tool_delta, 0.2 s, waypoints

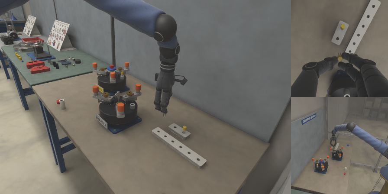R 103 426 687, 1 100 -1, -45 0 -89, 3, tips 0 -15 176, 15 15 178, -15 6 177. Base. Camera 540, 2 48 88, 100 -5 0

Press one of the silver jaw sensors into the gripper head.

R406525462496502463497t500504499i500494498m500500500 B500500500
